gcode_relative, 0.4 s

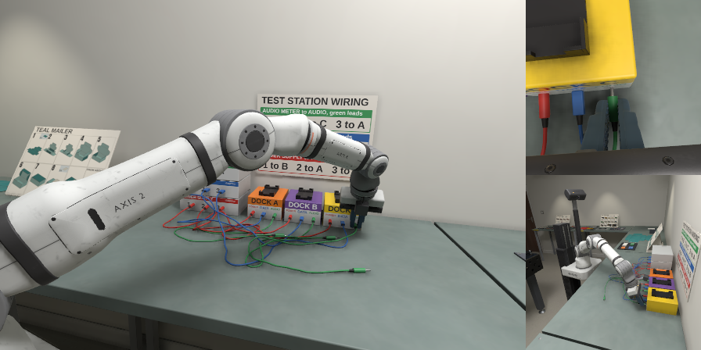R 771 -375 33, 43 9 -90, 17 -98 -1, 10. Base. Camera -42 -416 324, 90 39 -20, 40 -92 4

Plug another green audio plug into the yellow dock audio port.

G91 G1 X8.7 Y1.4 Z-0.6 A0.0 B0.0 C0.0 S0.0
